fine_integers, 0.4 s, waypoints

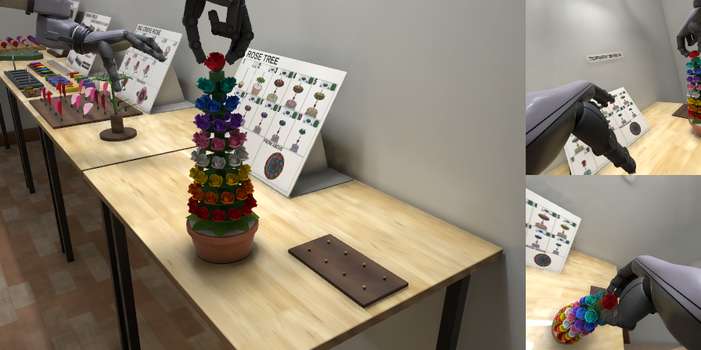R 486 -365 348, -1 0 -100, 91 -40 -1, 29, tips 15 21 124, 22 65 126, 5 65 125, -11 40 62, -27 38 56. L 497 34 258, 31 -59 -75, -76 32 -56, 96, tips 15 12 123, 26 -105 124, 5 -106 125, -16 -106 122, -40 -102 103. Base. Camera 118 -1032 468, 52 76 -39, 83 -56 0
48560,-36525,34811,-26272,-17124,83,2925,1519,2065,12401,2205,6493,12558,500,6487,12509,-1137,3991,6244,-2717,3795,5646,49667,3428,25759,14467,-25266,11063,9600,1505,1204,12307,2592,-10547,12442,500,-10624,12529,-1612,-10634,12169,-3973,-10205,10317,0,0,0

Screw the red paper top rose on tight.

48538,-36617,34506,-26268,-17128,87,1441,1616,3826,12058,2100,5445,12273,500,5822,12305,-1150,4145,5624,-2734,3947,5160,49593,3439,25764,14467,-25265,11062,9600,1500,1194,12310,2591,-10540,12445,500,-10616,12531,-1611,-10632,12169,-3972,-10201,10319,5,-35,0
